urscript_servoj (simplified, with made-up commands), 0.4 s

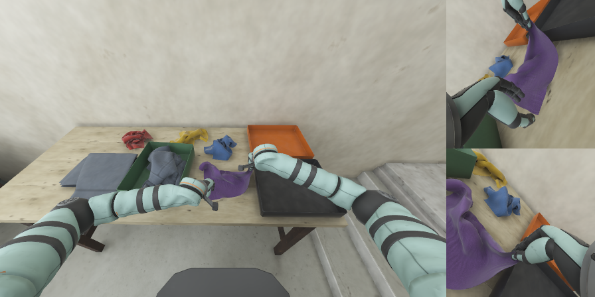R joints 51 39 -53 101 55 -93 91, 528 -124 903, 0 0 -100, 100 0 0, 0, tips 14 36 105, 18 43 106, 3 41 106. L joints 48 38 -67 112 46 -87 93, 429 58 853, 0 0 -100, -96 28 0, 37, tips 13 -16 104, 18 -66 105, 4 -65 105. Torso joints 294. Base. Head 0 40. Camera 115 0 1430, 72 0 -70, 0 -100 0
right: servoj([0.8815, 0.6823, -0.9229, 1.7546, 0.9625, -1.6177, 1.5866])
right: rq_move(255)
right: set_thumb([0.014, 0.036, 0.105])
right: set_index([0.018, 0.043, 0.106])
right: set_middle([0.003, 0.041, 0.106])
left: servoj([0.8366, 0.6648, -1.1775, 1.9596, 0.7996, -1.5237, 1.6217])
left: rq_move(138)
left: set_thumb([0.013, -0.016, 0.104])
left: set_index([0.018, -0.066, 0.105])
left: set_middle([0.004, -0.065, 0.105])
set_torso([0.294])
set_base([0.000, 0.000, 0.0000])
set_head([-0.0002, 0.6988])

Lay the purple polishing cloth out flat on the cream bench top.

right: set_thumb([0.019, 0.077, 0.076])
right: set_index([0.014, 0.013, 0.087])
right: set_middle([0.005, 0.026, 0.096])
left: servoj([0.8424, 0.6371, -1.2076, 1.8842, 0.7508, -1.4115, 1.5271])
left: rq_move(120)
left: set_thumb([0.013, -0.011, 0.104])
left: set_index([0.018, -0.066, 0.106])
left: set_middle([0.004, -0.067, 0.105])
